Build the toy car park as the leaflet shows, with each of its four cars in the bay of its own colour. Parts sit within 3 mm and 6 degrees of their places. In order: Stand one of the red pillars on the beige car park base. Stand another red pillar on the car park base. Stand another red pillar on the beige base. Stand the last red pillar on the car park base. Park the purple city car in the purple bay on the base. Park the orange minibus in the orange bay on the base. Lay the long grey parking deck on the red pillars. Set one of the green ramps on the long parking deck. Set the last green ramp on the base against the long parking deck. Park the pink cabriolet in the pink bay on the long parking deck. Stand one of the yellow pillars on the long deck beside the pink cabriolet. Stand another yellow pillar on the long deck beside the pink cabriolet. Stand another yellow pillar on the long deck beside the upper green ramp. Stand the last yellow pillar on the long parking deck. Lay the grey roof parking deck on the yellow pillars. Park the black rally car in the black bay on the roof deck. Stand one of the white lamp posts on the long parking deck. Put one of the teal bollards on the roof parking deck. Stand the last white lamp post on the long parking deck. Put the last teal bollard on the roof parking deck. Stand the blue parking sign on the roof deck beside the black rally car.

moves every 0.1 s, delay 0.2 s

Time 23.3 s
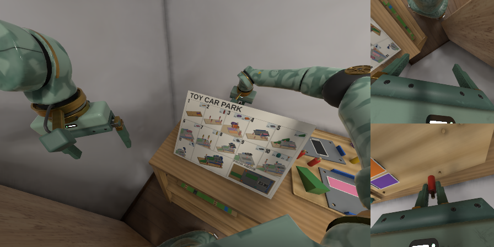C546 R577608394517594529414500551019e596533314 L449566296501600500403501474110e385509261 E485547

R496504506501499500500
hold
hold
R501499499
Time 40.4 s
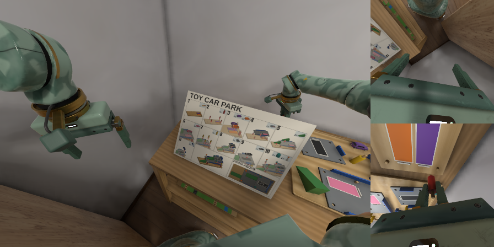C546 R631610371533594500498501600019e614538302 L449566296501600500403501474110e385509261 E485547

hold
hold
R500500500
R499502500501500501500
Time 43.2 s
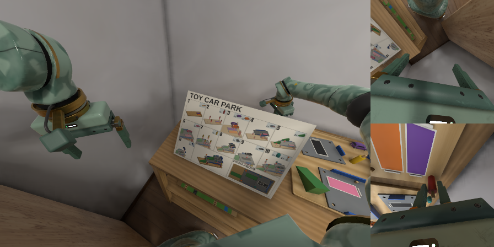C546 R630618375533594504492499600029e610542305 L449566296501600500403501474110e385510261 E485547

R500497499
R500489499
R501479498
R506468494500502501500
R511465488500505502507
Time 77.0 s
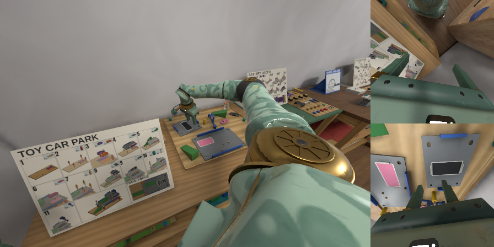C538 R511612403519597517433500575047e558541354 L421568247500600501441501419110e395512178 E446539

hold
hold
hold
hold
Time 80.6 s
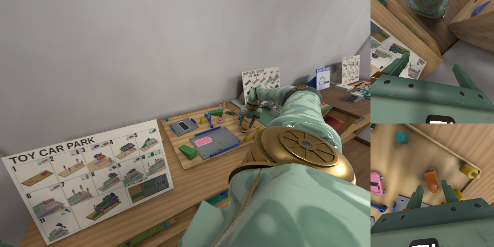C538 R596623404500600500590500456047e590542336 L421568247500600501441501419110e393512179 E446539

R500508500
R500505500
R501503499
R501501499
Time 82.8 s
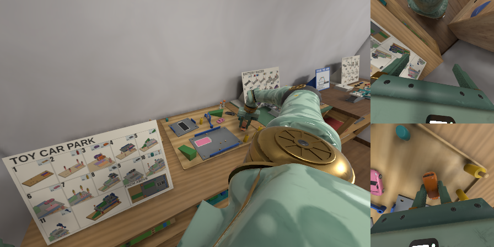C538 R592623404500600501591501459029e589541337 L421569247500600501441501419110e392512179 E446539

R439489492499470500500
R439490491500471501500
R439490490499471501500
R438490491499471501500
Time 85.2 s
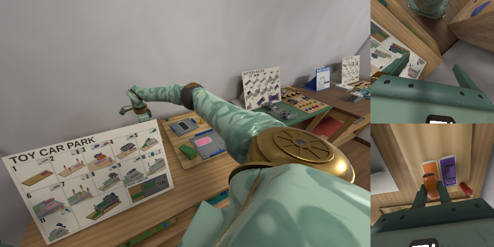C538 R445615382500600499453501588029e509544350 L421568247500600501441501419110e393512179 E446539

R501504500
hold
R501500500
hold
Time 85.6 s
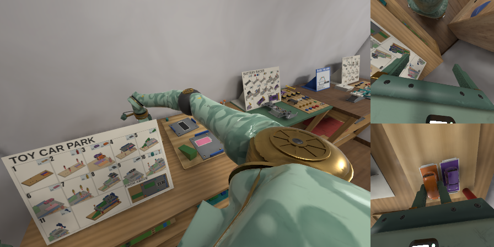C538 R444620383500600499453500588029e506549348 L421568247500600501441501419110e393512179 E446539

R501502500501500501500
R501504499
R501505499501500501500
R501505499500499501500
R500505499500499501500
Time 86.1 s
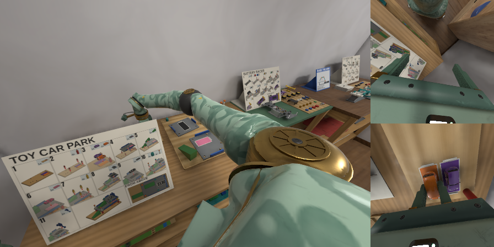C538 R444622383499600500453499588029e507550349 L421568247500600501441501419110e393512179 E446539

R500505500
R501504500
R501503500
R501502500
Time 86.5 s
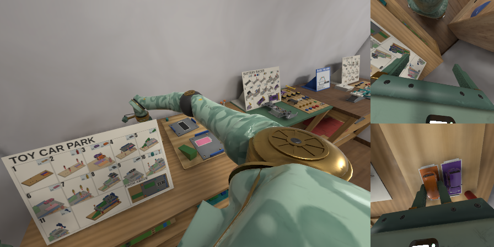C538 R444624382498600500453499588029e508551349 L421568247500600501441501419110e393512179 E446539

R500503500
R500499500
hold
hold
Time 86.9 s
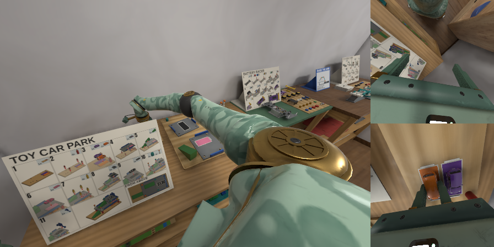C538 R444625383498600500453499588029e507551349 L421568247500600501441501419110e393512179 E446539

hold
hold
hold
R501500500500500500511
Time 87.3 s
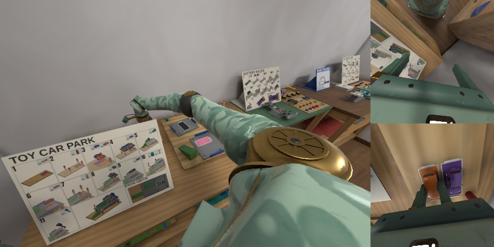C538 R445624383498600500453498588029e507551348 L421568247500600501441501419110e393512179 E446539

hold
hold
hold
R500492499
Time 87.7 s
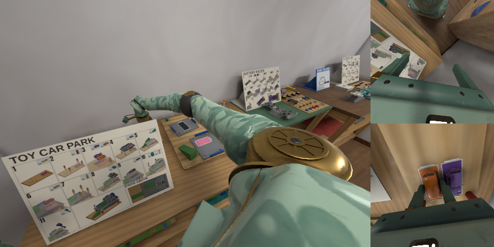C538 R445625383498600500453499588040e508551348 L421568247500600501441501419110e393512179 E446539

R500479499
R506464500
R515453502500501500500
R532458504
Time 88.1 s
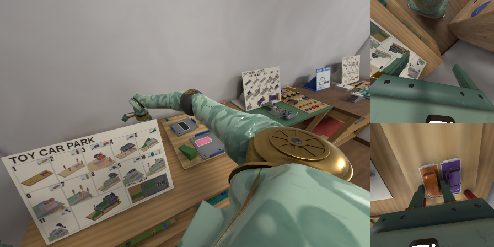C538 R445621382498600501453498588040e509549349 L421568247500600501441501419110e393512179 E446539

R551477505499501499500
R564494507498501499479
R568501507498502499500
R567502507
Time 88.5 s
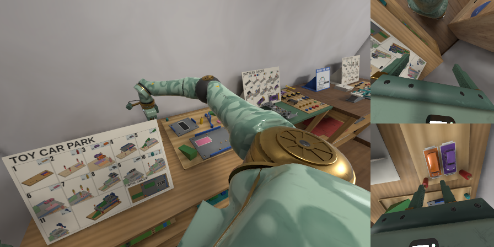C538 R461605384498600501454499589038e532539356 L421568247500600501441501419110e393512179 E446539

R567503507500501499500
R567504507500501499500
R568505507499502499500
R567505507
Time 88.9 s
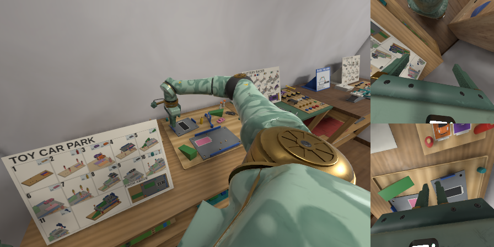C538 R486606387498600500455499589019e551539355 L421568247500600501441501419110e393512179 E446539

R565504507500501499500
R555503506500501498500
R541502504
R525502502500501499500
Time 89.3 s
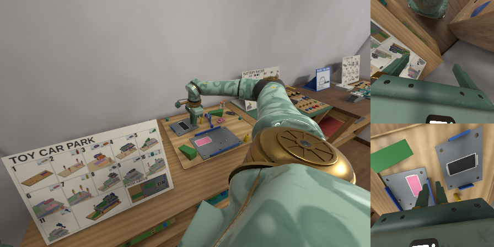C538 R515608391499600500457499590019e573539348 L421568247500600501441501419110e393512179 E446539

R510501501
hold
R500499500
hold
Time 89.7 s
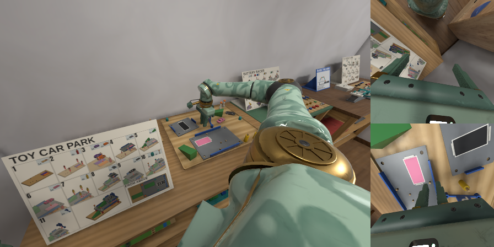C538 R527609392500600500458500591019e580539344 L421568247500600501441501419110e393512179 E446539

R500505500500500501500
R499514500
R498524500500500501500
R499530500
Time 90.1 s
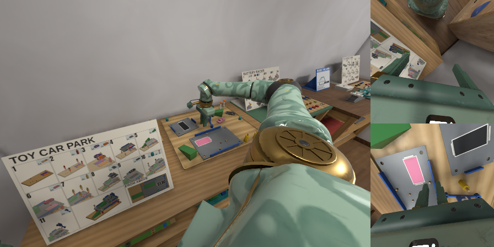C538 R527610392499600500458500591019e580539344 L421568247500600501441501419110e393512179 E446539

R500528500
R501520499
R500512499
R500509500
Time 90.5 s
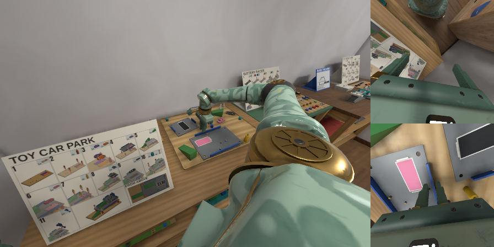C538 R526622392499600500458500591019e577541346 L421568247500600501441501419110e393512179 E446539

R500507500
R500504500
hold
hold
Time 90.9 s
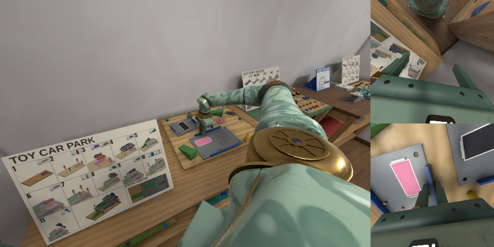C538 R526627392499600500458499591019e575542347 L421568247500600501441501419110e393512179 E446539

R500500499500500500482
hold
hold
hold
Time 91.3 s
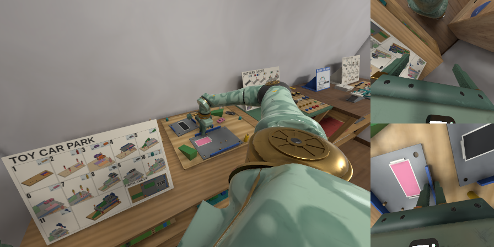C538 R526627392499600500458499591006e575542347 L421568247500600501441501419110e393512179 E446539

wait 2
R501490500
R501480500
R500469499
R498461499500501500500
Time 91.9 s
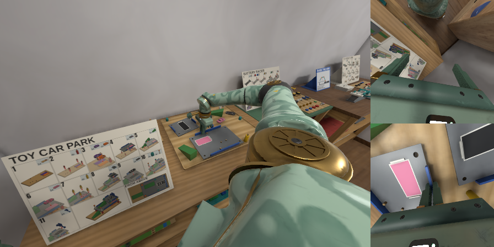C538 R526624392498600500458499591006e576541346 L421568247500600501441501419110e393512179 E446539

R496457498500504500500
R493456496499508499500
R490456494499513499500
R486456493500516500500
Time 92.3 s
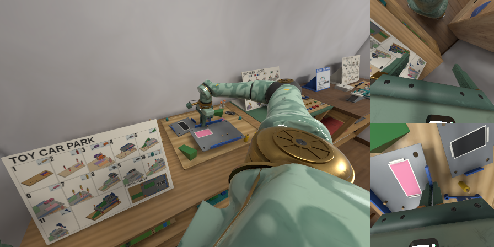C538 R525608392498600501462499592006e580539344 L421568247500600501441501419110e393512179 E446539

R485457492500518500500
R484457492500518500500
R483457492500518500500
R483458491499518499500
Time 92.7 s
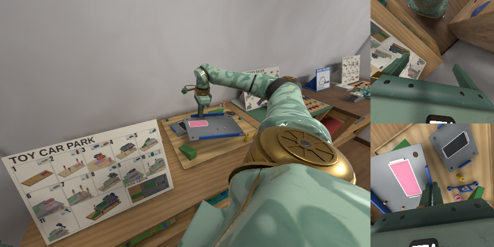C538 R519589389498600501486499599006e579538344 L421568247500600501441501419110e393512179 E446539

R483461491499518499500
R483464492500519500500e485490507 Le501500500
R483467492500519500500e485489507
R484471492500518500500e484490507
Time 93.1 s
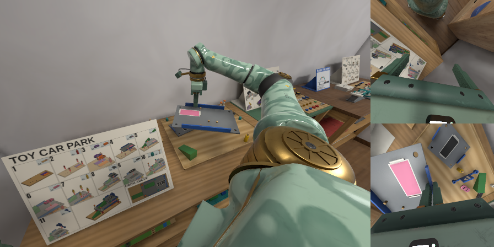C538 R512572385499600500513500599006e574536347 L421568247500600501441501419110e393512179 E446539

R484476493500518500500e484492507
R483479493500518500500e484492506
R483482493499518500500e484492506
R483486493499518500500e485492505
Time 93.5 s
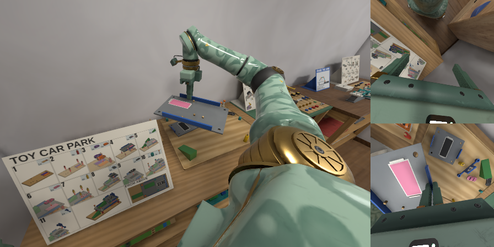C538 R505560382499600501541500591006e567532350 L421569247500600501441501419110e393512179 E446539

R484491493500518500500e487491503 Le500501500
R484494494500518500500e486492503
R483495494500518500500e487493502
R483496494500518500500e487493502
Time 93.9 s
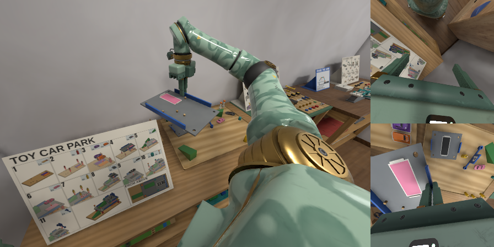C538 R498555379499600501565499576006e561528352 L421569247500600501441501419110e392512179 E446539

R484496495499518501500
R484497495499518501500
R483497495500518500500
R483497495500518500500e485494501
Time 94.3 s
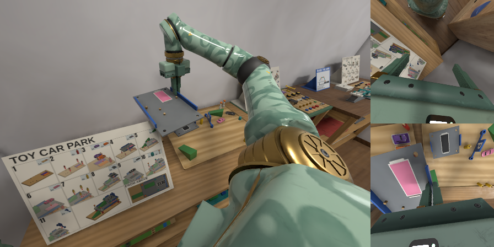C538 R490554377499600501584500554006e555525353 L421568247500600501441501419110e393512179 E446539

R483497496500518500500
R483496496500518501500
R483497496499518501500e485496500
R483497497499518501500e486493499
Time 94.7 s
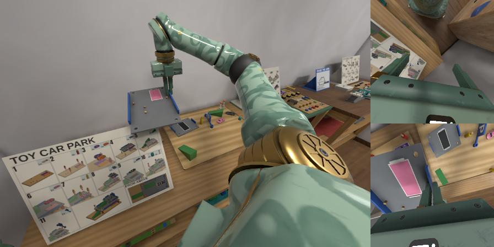C538 R482553376501600502596499529006e548524354 L421569247500600501441501419110e392512179 E446539

R483497497500518501500e485498501
R483499497500518501500e484502501
R483503498500518500500e484502500
R483506498500518500500
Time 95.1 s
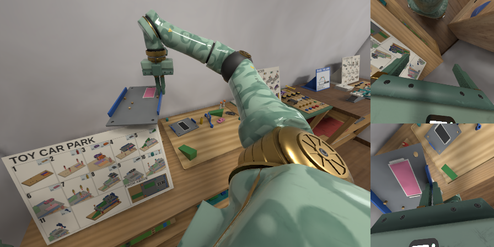C538 R475552374500600501600500501006e541522354 L421568247500600501441501419110e393512179 E446539

R483510498500518501500
R483513498500518501500
R483517499500518501500
R482521499500518501500
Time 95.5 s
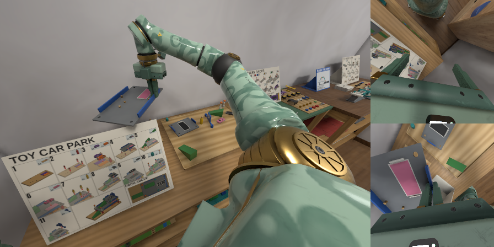C538 R467556374501600501596499472006e534524355 L421568247500600501441501419110e393512179 E446539

R482526500501518501500
R482530500501519501500
R482532500500518501500
R483535500501518501500
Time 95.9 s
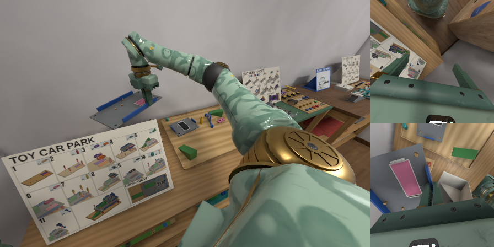C538 R459566374501600501585500447006e527530355 L421568247500600501441501419110e393512179 E446539

R482537500501518501500
R482537500501518501500
R484537500500518501500
R486536501501517501500
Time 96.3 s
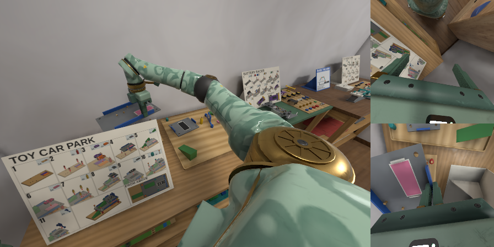C538 R451582374501600500566499425006e520539354 L421568247500600501441501419110e393512179 E446539

R489534501501512501500e491517495
R492530500501506501500e494514496
R496524500501503501500e498512497
R498517500
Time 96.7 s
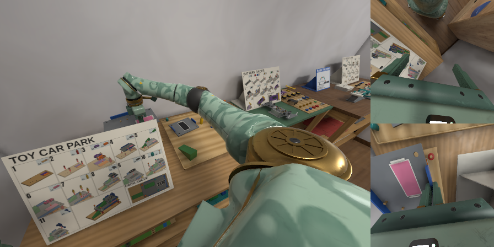C538 R445598374501600500548499412006e514548351 L421568247500600501441501419110e393512179 E446539

R500508500
hold
hold
hold
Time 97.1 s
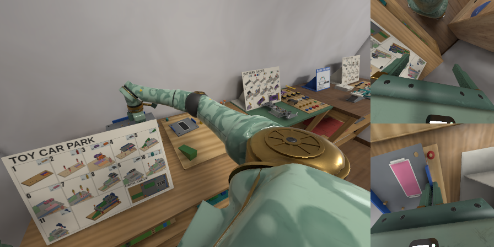C538 R445605374501600500546500411006e513552350 L421568247500600501441501419110e393512179 E446539

R500499500500500501500
R500499499
R501499496501500502500
R502499494
R502499494500499501500
